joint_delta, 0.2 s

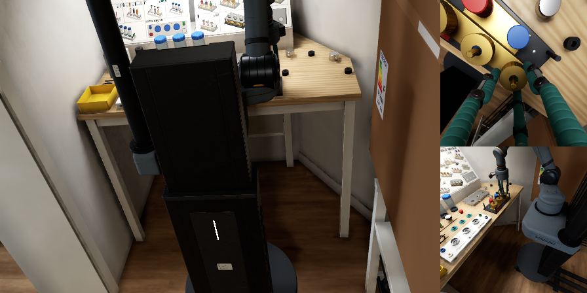R joints 73 -72 27 109 -13 50 83, 455 -157 887, 0 0 -100, 99 -13 0, 51. Torso joints 712. Base. Camera -930 -234 1632, 78 18 -60, 11 -98 -15

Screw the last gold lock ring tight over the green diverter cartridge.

R493508499508502493801494 B500500500
